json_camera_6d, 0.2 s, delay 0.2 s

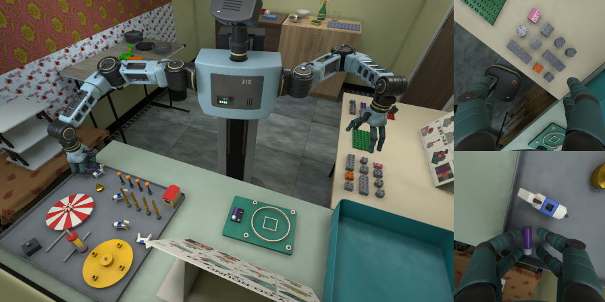R -603 76 1036, 0 67 74, -8 74 -67, 22, tips 19 -19 131, 19 19 131, -19 19 131, -19 -19 131. L 531 -51 927, -1 73 69, 29 66 -69, 112, tips 19 66 131, 19 -66 131, -19 -66 131, -19 66 131. Base. Camera 1575, 1 -73 -69
{"right": {"position": [-0.603, 0.076, 1.036], "rotation": [0.997, 0.057, -0.051, -0.076, 0.738, -0.670], "gripper": 0.022, "thumb": [0.019, -0.019, 0.131], "index": [0.019, 0.019, 0.131], "middle": [-0.019, 0.019, 0.131], "ring": [-0.019, -0.019, 0.131]}, "left": {"position": [0.531, -0.051, 0.927], "rotation": [0.958, -0.186, 0.218, 0.286, 0.660, -0.695], "gripper": 0.112, "thumb": [0.019, 0.066, 0.131], "index": [0.019, -0.066, 0.131], "middle": [-0.019, -0.066, 0.131], "ring": [-0.019, 0.066, 0.131]}, "base": [0.000, 0.000, 0.000]}

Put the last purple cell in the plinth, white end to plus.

{"right": {"position": [-0.602, 0.078, 1.039], "rotation": [0.997, 0.058, -0.050, -0.077, 0.738, -0.671], "gripper": 0.022, "thumb": [0.019, -0.019, 0.132], "index": [0.019, 0.019, 0.131], "middle": [-0.019, 0.018, 0.131], "ring": [-0.019, -0.020, 0.131]}, "left": {"position": [0.531, -0.051, 0.927], "rotation": [0.958, -0.186, 0.218, 0.286, 0.660, -0.694], "gripper": 0.112, "thumb": [0.019, 0.066, 0.131], "index": [0.019, -0.066, 0.131], "middle": [-0.019, -0.066, 0.131], "ring": [-0.019, 0.066, 0.131]}, "base": [0.000, 0.000, 0.000]}
